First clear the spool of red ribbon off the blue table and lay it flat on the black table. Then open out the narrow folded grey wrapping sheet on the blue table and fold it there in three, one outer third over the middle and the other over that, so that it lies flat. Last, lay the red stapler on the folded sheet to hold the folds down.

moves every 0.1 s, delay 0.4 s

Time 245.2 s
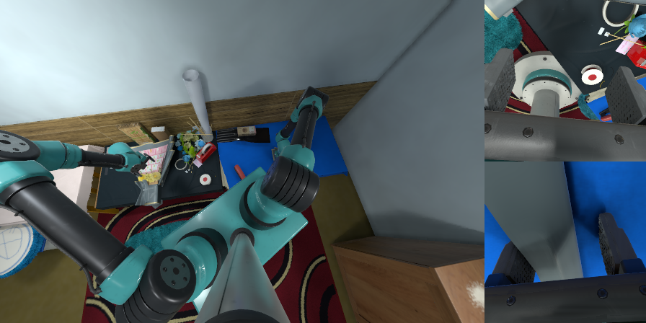C568 R568785368505600501599495511064 L359714326500600500553500585094

hold
hold
R500500500
R500500500500500500460
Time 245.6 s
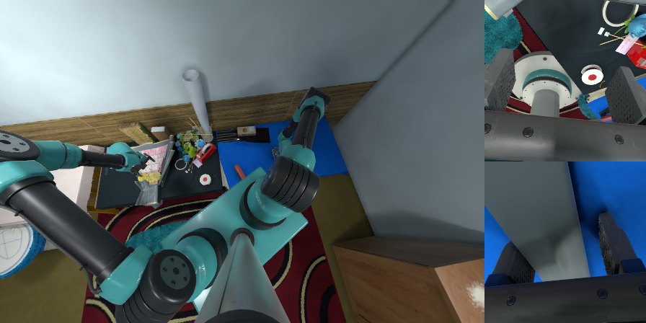C568 R569785368500600500599500511064 L359714326500600500553500585094

R500500500500500500460
R500500500500500500460
R500500500500500500460
R500500500500500500490
R500500500500500500490
R500500500500500500490
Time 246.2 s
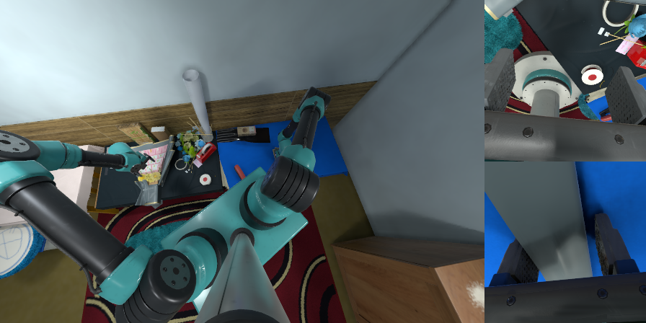C568 R569785368500600500599500511052 L359714326500600500553500585094

R500500500500500500468
hold
hold
hold
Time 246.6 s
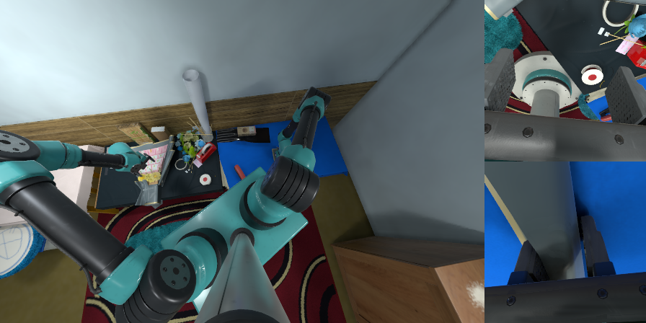C568 R569785368500600500599500511028 L359714326500600500553500585094

hold
hold
hold
hold
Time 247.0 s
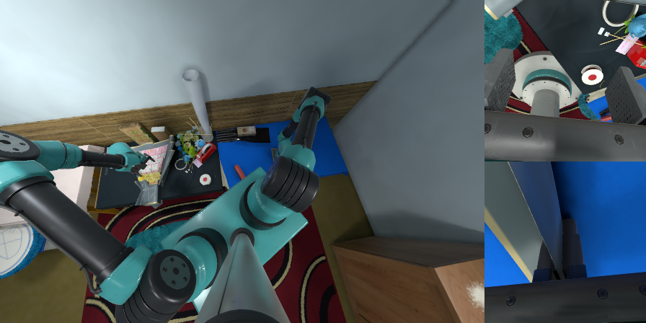C568 R569785368500600500599500511002 L359714326500600500553500585094

R501492500500506498500
R501484499500511495500
R502481495500514493500
R502484491499516492500
R503487487497516492500
